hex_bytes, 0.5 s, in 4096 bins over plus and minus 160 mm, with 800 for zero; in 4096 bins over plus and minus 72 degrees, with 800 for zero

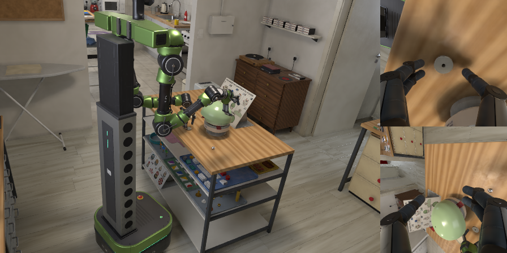R 342 771 1746, 52 79 33, -58 61 -54, 72, tips 0 -45 145, 12 44 147, -12 44 147. L 82 1055 2024, 0 100 0, 56 0 83, 72, tips 0 45 145, 12 -44 147, -12 -44 147. Base. Camera 1093, 4 47 88, 100 -9 0

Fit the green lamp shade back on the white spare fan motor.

8048017FC8008008006C88008008008008008008008008007FF8038088008008006DA800800800800800800800800800800800800
